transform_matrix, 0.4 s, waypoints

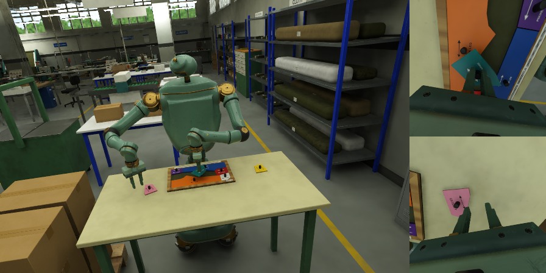R 427 -352 59, -1 0 -100, 48 -87 0, 34. L 363 -8 61, 0 0 -100, -100 10 0, 13. Base. Camera 1559 -68 768, -92 9 -39, 13 99 -9
right matrix: 0.875 0.484 -0.005 0.427 0.484 -0.875 0.002 -0.352 -0.004 -0.004 -1.000 0.059; gripper: 0.034
left matrix: -0.100 -0.995 -0.004 0.363 -0.995 0.100 0.003 -0.008 -0.002 0.005 -1.000 0.061; gripper: 0.013
base: 0.000 0.000 0.000

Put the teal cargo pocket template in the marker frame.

right matrix: 0.875 0.484 -0.005 0.427 0.484 -0.875 0.002 -0.352 -0.004 -0.005 -1.000 0.059
left matrix: -0.468 -0.884 -0.002 0.335 -0.884 0.468 -0.004 -0.094 0.004 0.000 -1.000 0.061; gripper: 0.000
